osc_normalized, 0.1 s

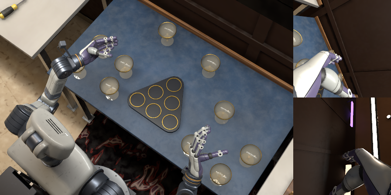R 452 -396 1213, 88 -32 34, 5 79 61, 96, tips 15 -12 123, 21 106 124, 4 106 125, -13 107 122, -28 104 102. L 533 182 1101, 62 -77 13, -74 -52 42, 96, tips 15 12 123, 21 -106 124, 4 -106 125, -13 -107 122, -28 -104 102. Base. Camera 39 -521 2560, 26 28 -92, 65 -76 -5

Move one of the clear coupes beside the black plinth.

[0.060, 0.007, -0.125, 0.308, 0.181, 0.117, -1.00, 0.000, 0.000, 0.000, 0.000, 0.000, 0.000, 0.000, 0.000, 0.000, 0.000, 0.000, 0.000, 0.000, 0.000, 0.000, 0.000, 0.000, 0.000, 0.000, 0.000, 0.000, -1.00, 0.000, 0.000, 0.000, 0.000, 0.000, 0.000, 0.000, 0.000, 0.000, 0.000, 0.000, 0.000, 0.000, 0.000, 0.000, 0.000, 0.000, 0.000]
